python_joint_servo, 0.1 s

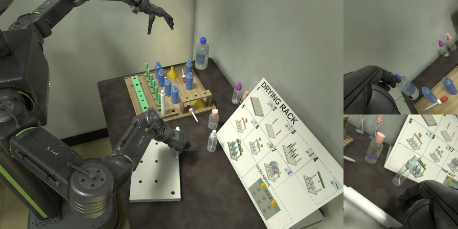R joints 84 55 -102 114 41 -64 93, 536 -208 57, 4 13 -99, 96 -28 0, 32, tips 13 17 105, 20 62 106, 5 62 105, -8 34 56, -18 33 50. L joints 99 60 -84 105 70 -69 50, 580 243 264, 10 -9 -99, -99 1 -10, 81, tips 13 10 103, 18 -89 104, 3 -90 105, -11 -90 102, -24 -88 86. Torso joints 632. Base. Camera 383 -762 875, 15 65 -75, 97 -24 -1
right.servo_j([1.465, 0.967, -1.783, 1.992, 0.715, -1.125, 1.623])
right.gripper.move(0.032)
right.move_thumb(0.013, 0.017, 0.105)
right.move_index(0.020, 0.062, 0.106)
right.move_middle(0.005, 0.062, 0.105)
right.move_ring(-0.008, 0.034, 0.056)
right.move_little(-0.018, 0.033, 0.050)
left.servo_j([1.727, 1.040, -1.470, 1.839, 1.215, -1.200, 0.879])
left.gripper.move(0.081)
left.move_thumb(0.013, 0.010, 0.103)
left.move_index(0.018, -0.089, 0.104)
left.move_middle(0.003, -0.090, 0.105)
left.move_ring(-0.011, -0.090, 0.102)
left.move_little(-0.024, -0.088, 0.086)
torso.move(0.632)
base.move(0.000, 0.000, 0.000)

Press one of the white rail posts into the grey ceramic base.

right.servo_j([1.446, 0.963, -1.788, 1.983, 0.694, -1.114, 1.633])
right.move_little(-0.018, 0.033, 0.051)
